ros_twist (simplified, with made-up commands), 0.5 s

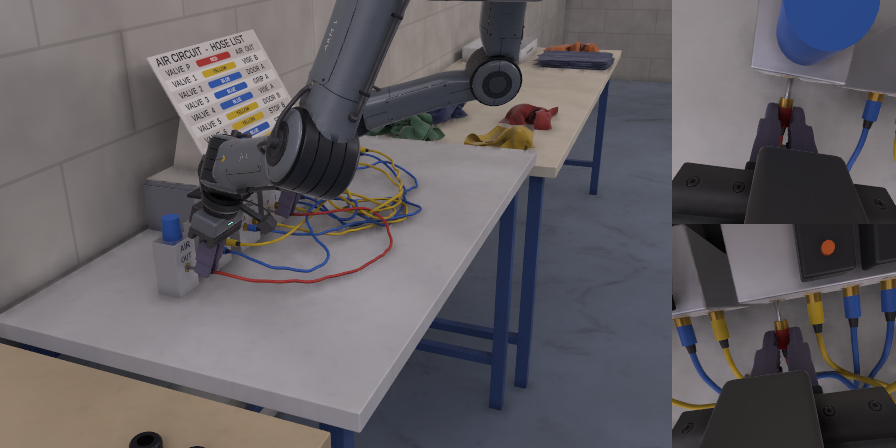R 468 -168 59, 34 0 -94, 0 -100 0, 13. L 469 131 59, 34 0 -94, -1 -100 0, 13. Base. Camera -253 1106 625, 40 -83 -38, -91 -42 -3

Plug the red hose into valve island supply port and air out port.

right_twist: {linear: {x: 0.036, y: -0.001, z: 0.006}, angular: {x: 0.00, y: -0.03, z: 0.00}}
right_gripper: {position: 0.000}
left_twist: {linear: {x: 0.035, y: 0.001, z: 0.006}, angular: {x: 0.00, y: -0.03, z: 0.02}}
left_gripper: {position: 0.000}
cmd_vel: {linear: {x: 0.000, y: 0.000}, angular: {z: 0.000}}
